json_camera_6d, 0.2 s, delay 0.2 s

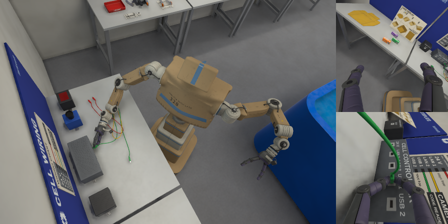R -502 233 1428, -19 88 -43, 3 -44 -90, 2, tips 0 -10 144, 0 9 145. L 491 349 1224, -67 73 14, -73 -63 -26, 126, tips 0 75 146, 0 -74 147. Base. Camera 2276, 14 -47 -87
{"right": {"position": [-0.502, 0.233, 1.428], "rotation": [0.982, 0.182, -0.054, 0.031, -0.436, -0.899], "gripper": 0.002, "thumb": [0.000, -0.010, 0.144], "index": [0.000, 0.009, 0.145]}, "left": {"position": [0.491, 0.349, 1.224], "rotation": [0.097, 0.279, -0.955, -0.733, -0.630, -0.258], "gripper": 0.126, "thumb": [0.000, 0.075, 0.146], "index": [0.000, -0.074, 0.147]}, "base": [0.000, 0.000, 0.000]}

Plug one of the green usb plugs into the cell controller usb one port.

{"right": {"position": [-0.510, 0.236, 1.424], "rotation": [0.980, 0.190, -0.057, 0.032, -0.436, -0.900], "gripper": 0.000, "thumb": [0.000, 0.017, 0.128], "index": [0.000, -0.030, 0.118]}, "left": {"position": [0.490, 0.349, 1.224], "rotation": [0.097, 0.279, -0.955, -0.733, -0.629, -0.258], "gripper": 0.126, "thumb": [0.000, 0.075, 0.146], "index": [0.000, -0.074, 0.147]}, "base": [0.000, 0.000, 0.000]}
